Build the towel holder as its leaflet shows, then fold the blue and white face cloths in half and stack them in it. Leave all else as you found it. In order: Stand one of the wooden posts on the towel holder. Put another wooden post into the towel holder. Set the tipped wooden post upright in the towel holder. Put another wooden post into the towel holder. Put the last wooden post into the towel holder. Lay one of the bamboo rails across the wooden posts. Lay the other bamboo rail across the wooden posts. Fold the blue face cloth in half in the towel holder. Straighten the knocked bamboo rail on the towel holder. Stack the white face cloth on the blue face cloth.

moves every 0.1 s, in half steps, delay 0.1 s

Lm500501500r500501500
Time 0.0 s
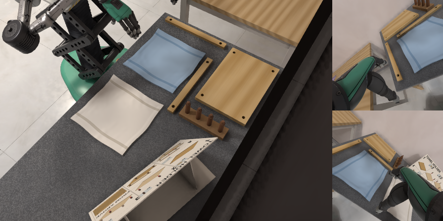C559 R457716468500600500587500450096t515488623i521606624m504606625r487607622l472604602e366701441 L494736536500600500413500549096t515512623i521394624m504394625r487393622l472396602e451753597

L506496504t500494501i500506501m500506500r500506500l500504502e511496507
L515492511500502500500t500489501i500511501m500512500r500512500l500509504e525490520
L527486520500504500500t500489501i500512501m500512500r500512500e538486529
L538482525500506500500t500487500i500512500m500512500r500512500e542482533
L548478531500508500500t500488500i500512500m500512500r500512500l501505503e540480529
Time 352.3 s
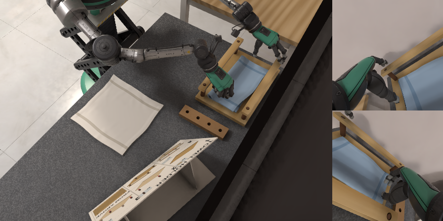C559 R550750413500600500581500442025t515527624i523567625m506567625r490541565l479539559e444707430 L602745453528594481423534555096t515512623i524394624m507394626r490460566l478461560e525715548

L495502518
L497506512
L499506508
L498508504
L498508500
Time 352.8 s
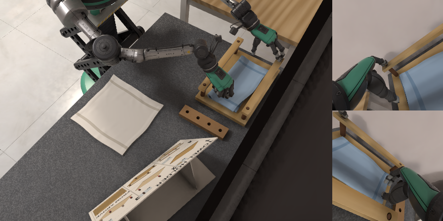C559 R550750413500600500581500442025t515527624i523567625m506567625r490541565l479539559e444707430 L602747457527594481423534555096t515512623i524394624m507394626r490460566l478461560e525718552

L500508500
L500508500
L498508500
L498510500
Lm500502500
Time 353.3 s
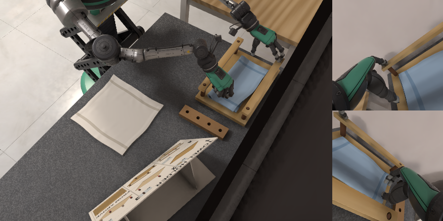C559 R550750413500600500581500442025t515527624i523567625m506567625r490541565l479539559e444707430 L601748456528594480424535554096t515512623i524394624m506392625r490460566l478461560e525718552

hold
hold
R504490500 L500498500i499501500m500504501
R504480498 L500486500
R504470498 L498474498m500504501
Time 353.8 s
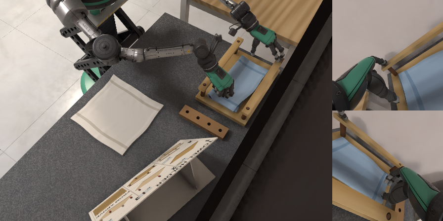C559 R550748413500600500581500442025t515527624i523567625m506567625r490541565l479539559e445707430 L601747456528594480423534555096t515512623i523397625m506394625r490460566l478461560e525718552

R502464496 L496466498m500501500
R500456498 L494462498502500502500i501496499m500499500
R494454498500500498500 L494458500502500504500m500498500
R492454499 L492460499504500506500
R490460499498500498500 L492468499504500506500
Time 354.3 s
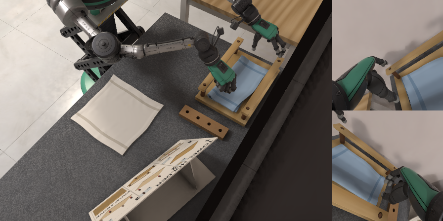C559 R550737412501600500581499442025t515527624i523567625m506567625r490541565l479539559e444703429 L600738456525595482422531555096t515512623i524395625m506394625r490460566l478461560e526714551

R494476500 L494480496
L498492500
hold
hold
hold
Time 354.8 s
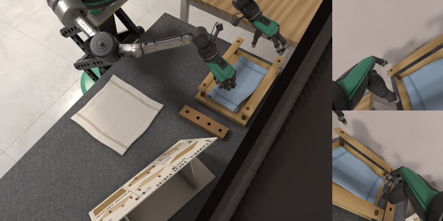C559 R549734412502600499581498442025t515527624i523567625m506567625r490541565l479539559e444702428 L599735456524596483422529555096t515512623i524395625m506394625r490460566l478461560e526713550

hold
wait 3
R482490495t500495500i500505500m500505500 L480490495502500504500t500490502i500505501m500504500
R461480491t500490500i500510500m500510500 L457480491504500506500t500484502i500510501m500510500
R443474488500500498500t500490500i500510500m500510500 L435470484507500508500t500484501i500511500m500512500
R433472489t500493500e439500460 L425470481507500508500t500488500i500507499m500512500
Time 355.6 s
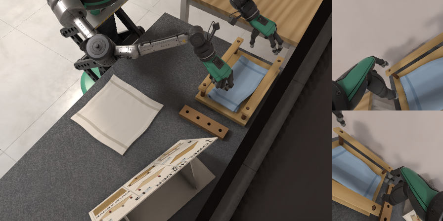C559 R542731411502600499581497442041t515519624i523575625m506575625r490541565l479539559e438703424 L592732454521597486421525556079t515498625i523406626m506402625r490460566l478461560e526713549

R427476485498500498500e431498461 L414472476507500508500t500490500i500507499m500512500e497494488
R421480481 L410478474507500510500t500492500i500511500m500512500
R418490478 L408488472507500508500t500492500i500512500m500512500
R416498474 L408500470505502508500i500510500m500505500
R416502470 L407504466504502506500i500505500m500505500
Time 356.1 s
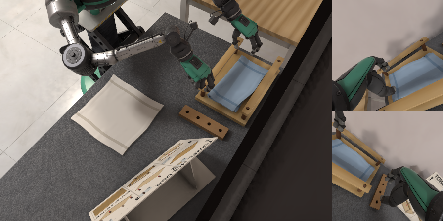C559 R522727405504600497581495442047t515516624i523577625m506577625r490541565l479539559e418704414 L569728448514598490420517557051t515486624i523420625m506419625r490460566l478461560e524713545

R413502466 L407502464504500506500t500500499i500501500m500501500
R411504464 L405502464t500495499i500502499m500505499r500500499l500500499
R411506462 L407504464504500504500t500501500i500501500m500501500r500499500l501500500
R413508462 L405506464504500506500t500495500i500504500m500503499r500500499l500500499e477500461
R413510462e410478500 L403508465t500501500i500500501m500499500r500500501l500500501e475500462
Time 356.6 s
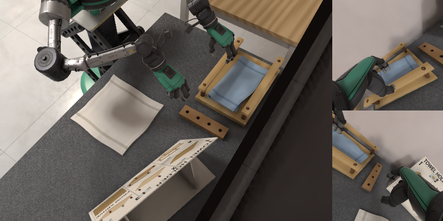C559 R500729396504600497581495442047t515516624i523577625m506578625r490541565l479539559e395703411 L544729438510599493419512558046t515484624i523423625m506423625r490460565l479461559e519715536

R413510462 L403512465502500504500i500499500
R413508464 L403512467502500504500
R413510466 L406512470502500504500t500501501
R415514466 L406512472502502504500e480484467
R417516466 L406514474e490464471
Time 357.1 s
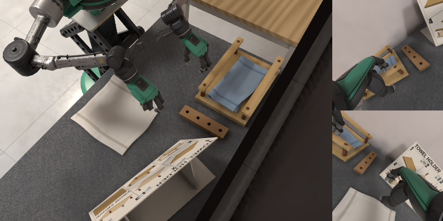C559 R477732386503600497581496442047t515516624i523577625m506578625r490541565l479539559e372695414 L519732429507600495419509558047t515484625i524422625m506422625r490460566l478461560e511715526

R419518465 L406516474502500504500e490452467
R421520463 L404518471e481450461
R423522459 L402522469502500504500e473450456
R423526459 L402526471502500504500e465452456
R421530465 L402530475502500504500e459456459
